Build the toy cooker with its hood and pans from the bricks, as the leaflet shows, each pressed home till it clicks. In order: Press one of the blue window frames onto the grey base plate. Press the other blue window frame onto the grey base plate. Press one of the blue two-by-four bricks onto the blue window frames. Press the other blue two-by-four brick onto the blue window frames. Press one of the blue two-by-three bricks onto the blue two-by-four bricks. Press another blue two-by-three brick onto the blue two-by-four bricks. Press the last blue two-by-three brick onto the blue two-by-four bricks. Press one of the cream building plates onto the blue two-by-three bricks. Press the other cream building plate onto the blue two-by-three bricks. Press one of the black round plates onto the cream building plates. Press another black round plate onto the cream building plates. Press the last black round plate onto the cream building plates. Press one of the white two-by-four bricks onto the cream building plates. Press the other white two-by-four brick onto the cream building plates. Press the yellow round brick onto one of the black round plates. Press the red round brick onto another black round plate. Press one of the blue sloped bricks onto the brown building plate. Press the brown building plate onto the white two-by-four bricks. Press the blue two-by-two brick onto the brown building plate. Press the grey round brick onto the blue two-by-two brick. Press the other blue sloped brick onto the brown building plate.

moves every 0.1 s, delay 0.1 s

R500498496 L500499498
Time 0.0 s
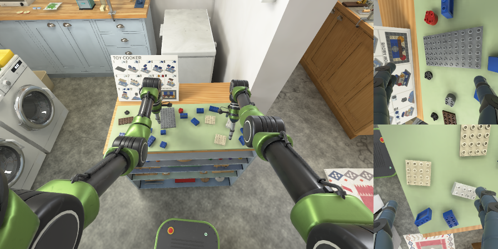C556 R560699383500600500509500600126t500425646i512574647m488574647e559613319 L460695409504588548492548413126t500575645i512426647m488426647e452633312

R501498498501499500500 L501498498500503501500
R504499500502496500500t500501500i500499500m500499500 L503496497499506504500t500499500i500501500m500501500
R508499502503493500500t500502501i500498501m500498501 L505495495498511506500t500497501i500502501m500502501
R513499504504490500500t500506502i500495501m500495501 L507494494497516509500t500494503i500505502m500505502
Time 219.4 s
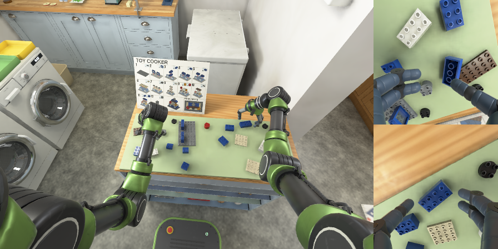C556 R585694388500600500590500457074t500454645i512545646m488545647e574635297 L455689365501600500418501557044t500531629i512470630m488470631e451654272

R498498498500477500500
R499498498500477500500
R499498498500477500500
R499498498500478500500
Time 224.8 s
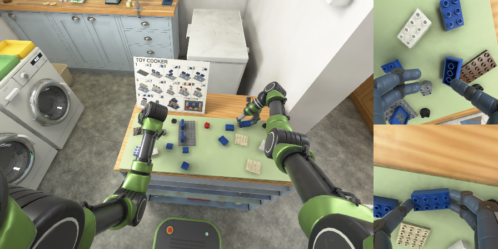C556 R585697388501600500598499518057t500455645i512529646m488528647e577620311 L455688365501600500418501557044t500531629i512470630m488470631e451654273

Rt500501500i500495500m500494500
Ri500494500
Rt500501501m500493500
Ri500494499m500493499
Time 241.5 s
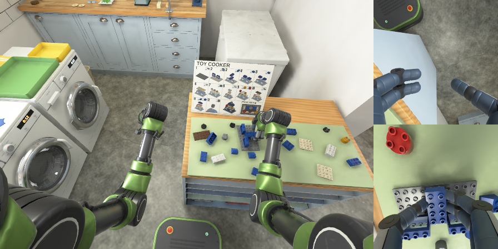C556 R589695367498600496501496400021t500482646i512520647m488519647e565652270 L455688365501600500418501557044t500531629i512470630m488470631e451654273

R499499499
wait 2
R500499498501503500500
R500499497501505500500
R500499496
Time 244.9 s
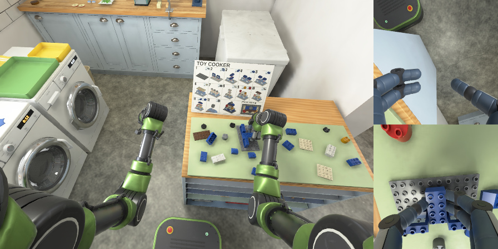C556 R586696367498600496504496400022t500481646i512521647m488520647e564652269 L455688365501600500418501557044t500531629i512470630m488470631e451654273

R500505498
hold
R499505499
hold
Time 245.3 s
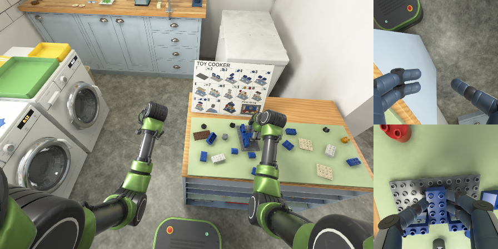C556 R586697367499600497504497400022t500482645i512521647m488521647e564652269 L455688365501600500418501557044t500531629i512470630m488470631e451654273

hold
hold
R500502499i500492498m500492498
R500501499t500503499i500495499m500496499
R500500499t500495500i500502499m500502499
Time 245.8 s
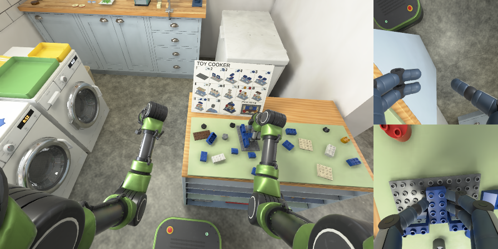C556 R586696367499600497504497400022t500482645i512521647m488521647e564652269 L455688365501600500418501557044t500531629i512470630m488470631e451654274

R500499499t500490501i500506500m500506500
R500494499t500490500m500506500
R500486499t500505500i500495500m500495500
R497480497502501499500t500505500i500495500m500495500
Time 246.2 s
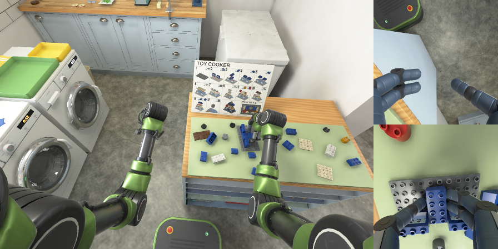C556 R586696367498600496504496400037t500473646i512526647m488526647e564652269 L455688365501600500418501557044t500531629i512470630m488470631e451654273

R494479496504502498500t500505500i500494500m500495500
R493485497t500505500i500495500m500495500
Rt500505500i500495500m500495500
Rt500505500i500494500m500495500
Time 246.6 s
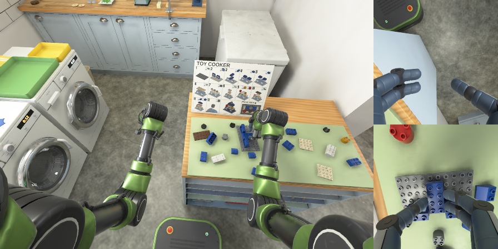C556 R584690366500600499502499400024t500480646i512520647m488520647e563653267 L455688365501600500418501557044t500531629i512470630m488470631e451654273

R500501500t500505500i500494500m500495500
R500504499t500505500i500494500m500495500
R499507499t500505500i500495500m500495500
R499508498t500504499i500497499m500497499
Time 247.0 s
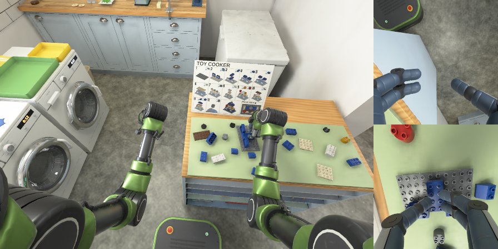C556 R584690366500600500502500400011t500486646i512513647m488514647e563653267 L455688365501600500418501557044t500531629i512470630m488470631e451654273

R499508499t500512495i500490496m500490496
R500506499t500503499i500497499m500497499
R500505499t500506498i500495499m500495499
R501504500t500495503i500504502m500502503
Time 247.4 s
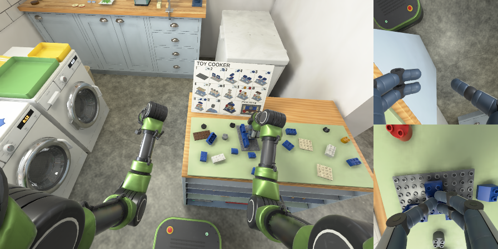C556 R584692366500600500502500400000t500495643i512506645m488507644e563653267 L455688365501600500418501557044t500531629i512470630m488470631e451654273

Rt500495502
R501501500
R501498499
R501494499
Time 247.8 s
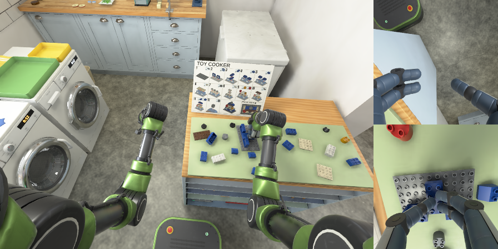C556 R584692367500600500502500400002t500490645i512509646m488509647e563653267 L455688365501600500418501557044t500531629i512470630m488470631e451654274

R501489499
hold
R500492499
Rm500500499
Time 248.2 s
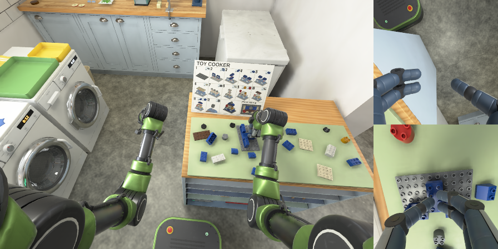C556 R584690366500600500502500400003t500490645i512510647m488509647e563653267 L455688365501600500418501557044t500531629i512470630m488470631e451654273

hold
hold
hold
hold
R499504500495500501500
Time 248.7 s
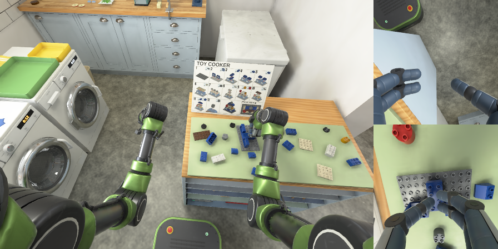C556 R584689366500600500502500400003t500490645i512510647m488509646e563653267 L455688365501600500418501557044t500531629i512470630m488470631e451654273

R498508501491500502500
R498511502
R499510501
R500509500
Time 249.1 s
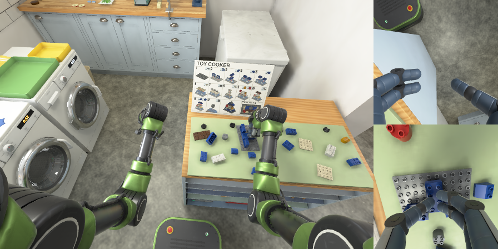C556 R584692367498600492502492400003t500490645i512510647m488509646e564651271 L455688365501600500418501557044t500531629i512470630m488470631e451654273

R500509498499500500500
R500509498
R499510498m500500501
hold
